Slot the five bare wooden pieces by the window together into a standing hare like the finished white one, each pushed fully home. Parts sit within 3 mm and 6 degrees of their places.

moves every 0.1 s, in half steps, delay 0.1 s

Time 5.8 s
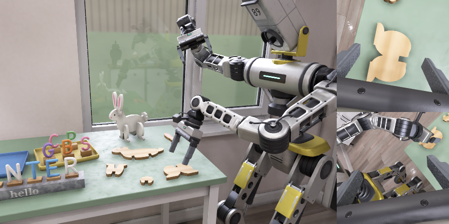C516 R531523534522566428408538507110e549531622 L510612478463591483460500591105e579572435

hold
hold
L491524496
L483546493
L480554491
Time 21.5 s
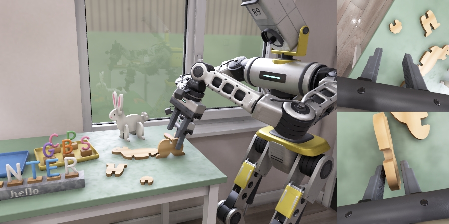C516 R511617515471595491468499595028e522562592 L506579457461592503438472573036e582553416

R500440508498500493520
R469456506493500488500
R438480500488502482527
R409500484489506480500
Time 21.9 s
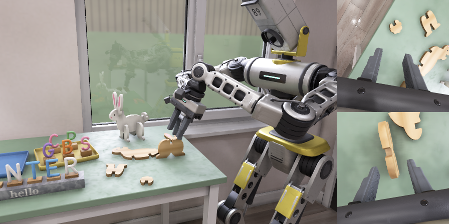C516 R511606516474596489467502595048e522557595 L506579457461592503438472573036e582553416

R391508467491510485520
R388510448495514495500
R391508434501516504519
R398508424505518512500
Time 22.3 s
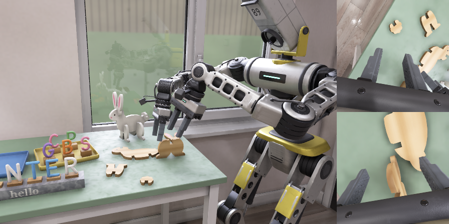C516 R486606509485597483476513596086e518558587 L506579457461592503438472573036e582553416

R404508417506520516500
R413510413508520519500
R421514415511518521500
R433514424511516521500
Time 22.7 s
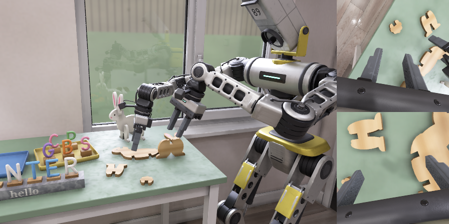C516 R465608492474596490489507599105e512560561 L506579457461592503438472573036e582553416

R448512439508512519500
R465514460505508514500
R477512477504504509500
R488508489
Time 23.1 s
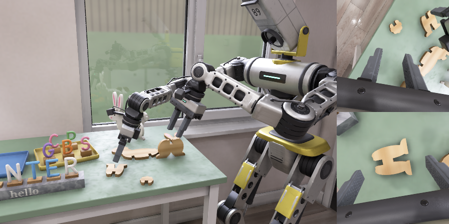C516 R453611479463593499498500600105e513559540 L506579457461592503438472573036e582553416

hold
R500500500
hold
R498504499
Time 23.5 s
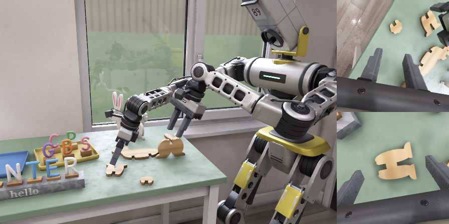C516 R452612477461592500498499600105e514559537 L506579457461592503438472573036e582553416

R490524499500502500500
R484544500
R480554499
R478552498498500501500
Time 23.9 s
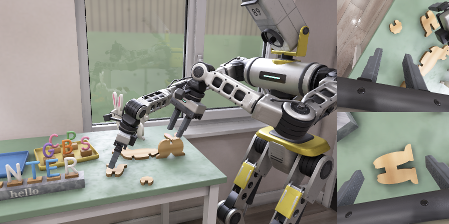C516 R450617477461592500499499600105e515560534 L506579457461592503438472573036e582553416

R484538500
R490522499
R496510499
hold
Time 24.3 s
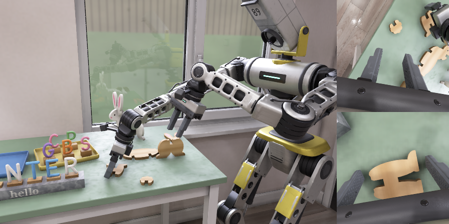C516 R446626477461592499499500600105e518561528 L506579457461592503438472573036e582553416

hold
R500500500500500500461
hold
hold
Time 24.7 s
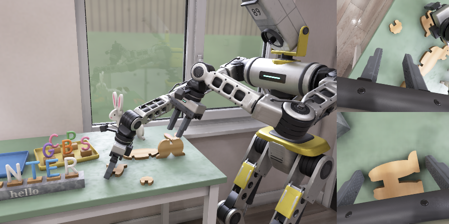C516 R446626477460592499499500600094e518562527 L506579457461592503438472573036e582553416

hold
hold
hold
R504478499499496498500 L496510509507500506500
R511458497495490495500 L489520520517502513500
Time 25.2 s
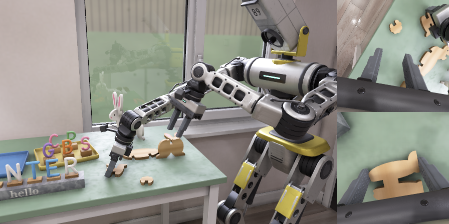C516 R446626477461592499499501600081e518562527 L505579457461592504439471573036e582553416

R525444498490478491500 L485524527527506522500
R542438497485468488500e473492586 L480526530538510529500
R563430498485460488500 L475528533546512537500
R577422498484458490500 L470528534554512545500
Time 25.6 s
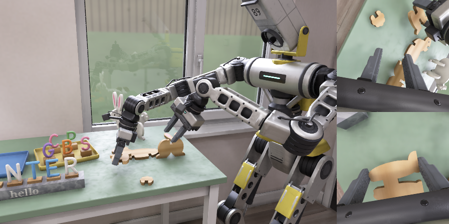C516 R454613476468594484480510598081e513560541 L501585463446580528450443566036e588563414

R579426500489464495500 L471524532560508549500
R571438504494472500500 L470520527560502547500
R555456502498482501500 L470516519554496539500
R537472501499490502500 L473512516544492528500
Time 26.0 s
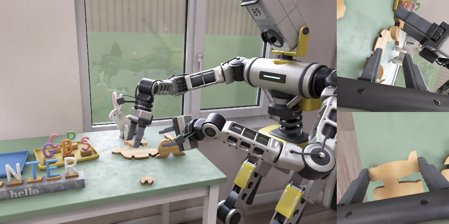C516 R470598477475592470457517589081e511559558 L495591470427538557479408534036e601583416

R518484501 L476510512531492516500
R506494500500498500500 L481508509518494509500
L488506507
R500500500 L495504503502500501500
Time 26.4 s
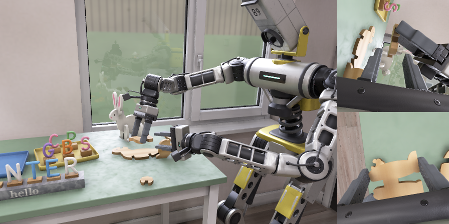C516 R473595477476592470454517587081e511558560 L490592472421517559489402514036e604592425

hold
hold
L483500516502500501500
L465502530
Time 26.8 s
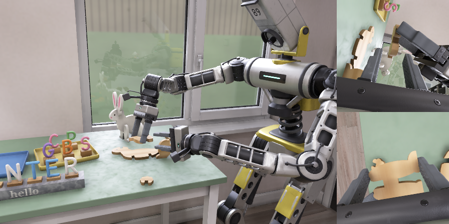C516 R473595477476592470454517587081e511558560 L489593473421517559489402513036e603592426

L458506534
L459508529
L472504521
L484504512
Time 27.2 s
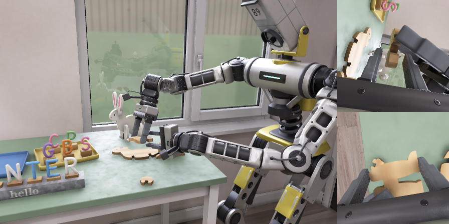C516 R473595477476592470454517587081e511558560 L481594480421516559489401512036e595590433

L493502504
L498500501
hold
L500500500500500500464
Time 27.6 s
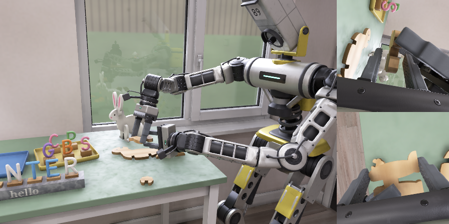C516 R473595477476592470454517587081e511558560 L479594481421516559489401512036e593589435

L500500500
hold
hold
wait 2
R500502500500500500514
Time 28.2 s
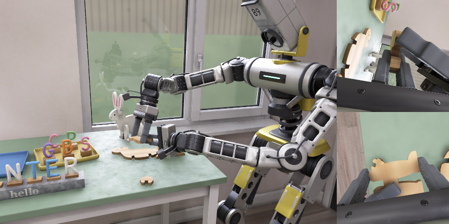C516 R473595477476592470454517587081e511558560 L479594481421517559489401512012e593589435

R500502500500500500513
hold
hold
R500492506
R501480519
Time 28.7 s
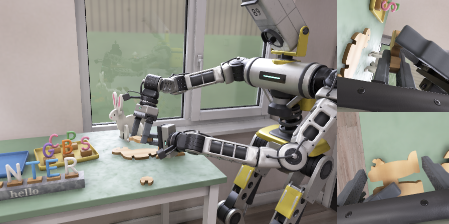C516 R473595477476592470454517587094e511558560 L479594481421516559489401512012e593589435

R497470543502502501500 L503506505495502497500
R492464570504504501500 L507516512486504492500
R484468593508506502516 L515526521471508486500
R479478604510508503500 L527538530456512480500
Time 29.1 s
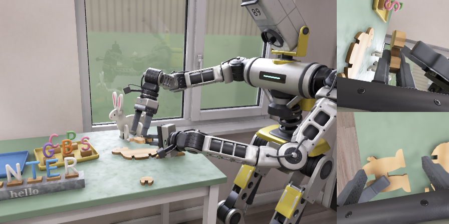C516 R473589486475592471455515588094e511555568 L480596482422522559486403518012e593588434

R480484598511510505500 L539542533443514475500
R488488584513512505500 L549542534435512473500
R496488563512512503500 L556534529430510473500
R500490539510510503500 L562528525430510475500
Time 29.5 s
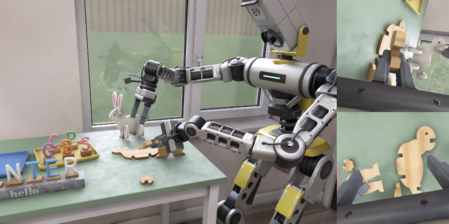C516 R469585507469593481462506592110e514552582 L488604489435558549474422557012e588580429

R503494521508508502500 L565522521432508476500
L568518518432506476500
L564514515440504478500
L555512512449504480500
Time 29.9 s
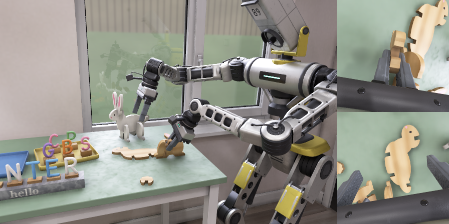C516 R469584513467594488467501594110e515550584 L502610494450585513468467589012e579571434

L541512509462502486500
R500498500 L526514505477502492500
L514512504489502495500
L506506502
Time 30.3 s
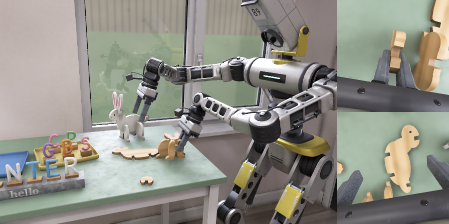C516 R469583513467594488467501594110e515550584 L512612496459590488468498595012e574567442

hold
hold
hold
L499508504
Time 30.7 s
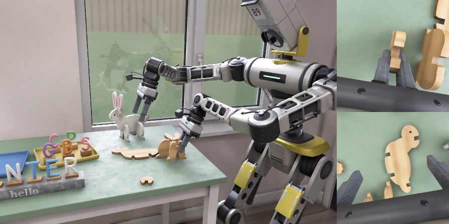C516 R469583513467594488467501594110e515550584 L512613496460590487468500595012e574567443

L500516506
L501518504
L499516502500498500500
L500514500
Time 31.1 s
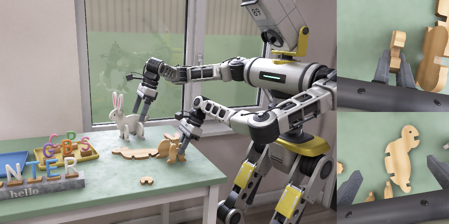C516 R469583513467594488467501594110e515550584 L512616497460591487468500595012e574568444

L500510500
hold
L500504500
L500502500
hold
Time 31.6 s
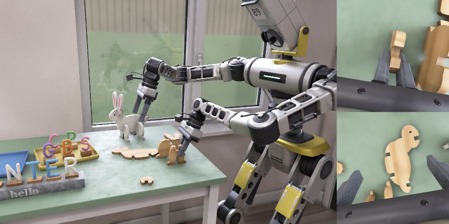C516 R469583513467594488467501594110e515550584 L512618497460590486467500594012e575569444

hold
L500502500501500498516
hold
hold
hold
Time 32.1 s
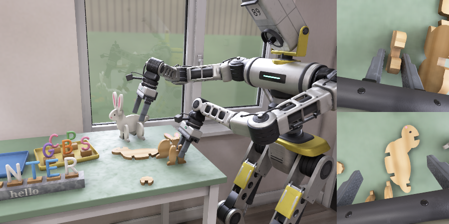C516 R469583513467594488467501594110e515550584 L512619497460591486467500594028e574569445

R502512501501500498500 L506488502
R506530502501500496500 L515468506499500502500
R510556503504500493500 L519450499499502504500
R517584507505500489500 L519440482497508505500
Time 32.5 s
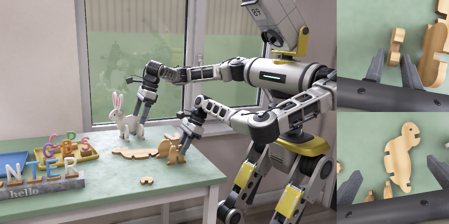C516 R470588513469594488467501594110e515551584 L514614498459590487468500595028e574568444

R519594505505500489500 L519432459492514508518
R519588507504500491500 L519426437488518513500
R517570507504500493500 L521420419490518514533
R509546504502500494500 L525418405491516512500
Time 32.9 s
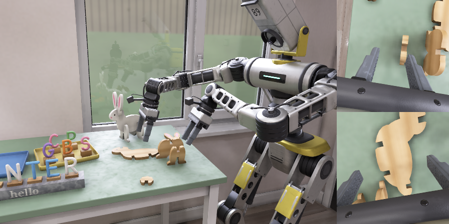C516 R474608515477597492467500594110e517557585 L519598487450586486478503598060e576562432

R504526501 L532414403494512509518
L540410405
L547412407501498496500
L553416410505490489500e555446434
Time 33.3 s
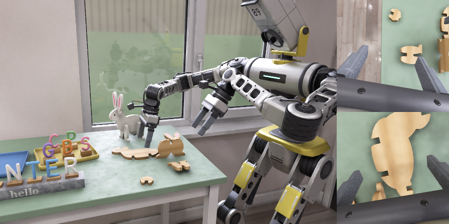C516 R475612515479597492467500594110e517560584 L527578466445583487485505599080e586553412

L552428421508484484500e552430443
L546444436511480482500e547428456
Re500502500 L536460451510480484500e541438469
L525474467509484488500e530456481
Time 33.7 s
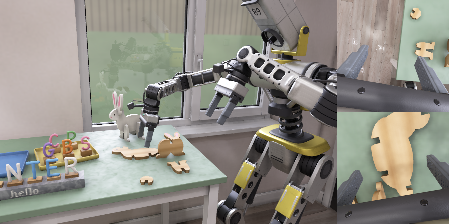C516 R475612515479597492467500594110e517560585 L538564450456589487473501596080e597539400

L513488483504492493500e515484490
L504496493501496496500e502496499
R500502500
L500500500
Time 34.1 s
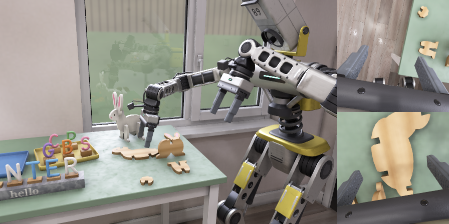C516 R475613515479597492467500594110e517560585 L540562446461591487467499595080e601534397

hold
R498512499
R492536498
R491552496e499512487
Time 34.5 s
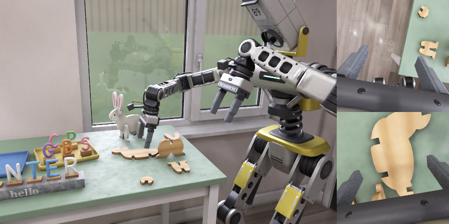C516 R474614515479597492467500594110e518560584 L540562446461591487467499595080e601533397

R489556493
R489548495
R494532498
R498516499
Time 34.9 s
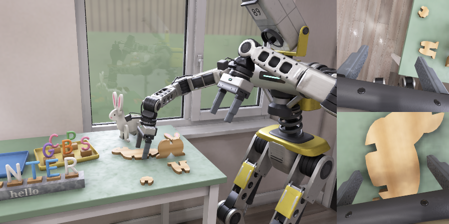C516 R472626514479597492467500594110e518563581 L540562446461591487467499595080e601533397

hold
hold
R500500500502500501461
hold
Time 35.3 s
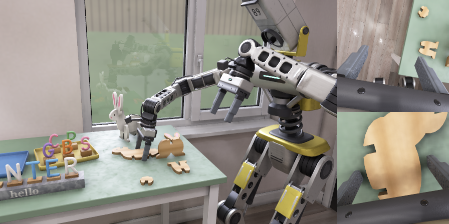C516 R472627514479597493467500594107e518564581 L540562446461591487468499595080e601533397

hold
hold
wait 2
R500480500498498501500
R501458498495492503500
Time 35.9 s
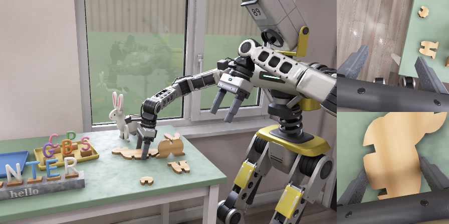C516 R472627514479597493467500594085e518564581 L540562446461591487467499595080e601533397

R503436497489478512500
R506426493484466523500
R506422491486458538500
R510422486491456549500
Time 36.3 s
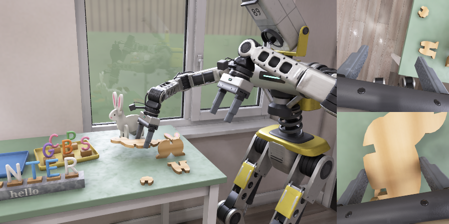C516 R473612513468593479449502586085e519559588 L540562446461591487468499595080e601533397

R515428481499460560500
R520438480507466566500
R528448479515470568500
R535456478521472570500
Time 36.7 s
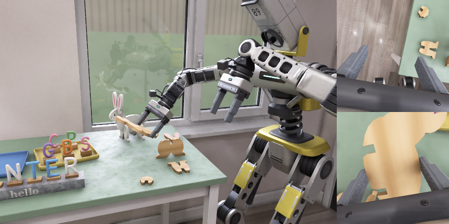C516 R477597509438571467432471567085e524555598 L540562446461591487468499595080e601533397

R541466480525474571500
R548476482529476570500
R555486486532476568500
R559494489534476567500
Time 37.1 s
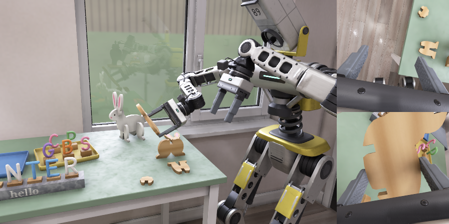C516 R487591505415538463448426543085e525560597 L540562446461591487467499595080e601533397

R561500495535476563500
R563506498534478559500
R556510500530480549500
R543514503525484538500
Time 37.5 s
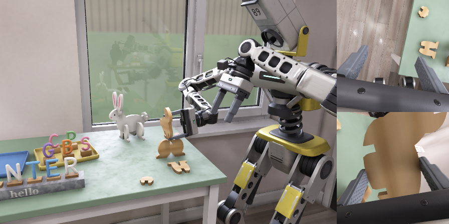C516 R501592504412508453484402513085e527567596 L540562446461591487468499595080e601533397

R528514503518490525500
R518512503510494515500
R508508502505496505500
hold
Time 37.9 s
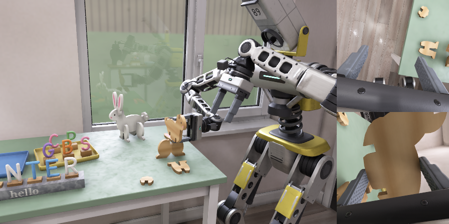C516 R507595505415499447500400501085e529570597 L540562446461591487468499595080e601533397

hold
R501498498
R500494500
R496478501496500501500
R487458503489502501500
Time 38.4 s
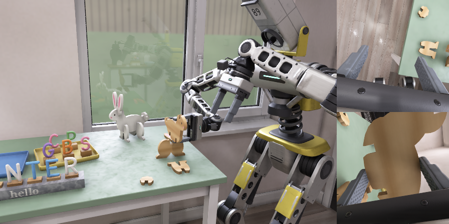C516 R507594505415500447500400500085e529569597 L540562446461591487467499595080e601533397

R467448508470508496500
R446448517451514489500
R432464521442520476500e490488497
R427486524442524462500e487488493
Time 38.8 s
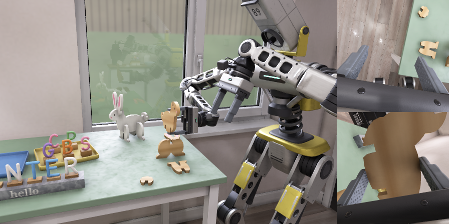C516 R500584507412492453497403523085e529566598 L540562446461591487467499595080e601533397

R429512525449526451500
R435534526456528441500
R440546524463526435500
R445552521471524430500
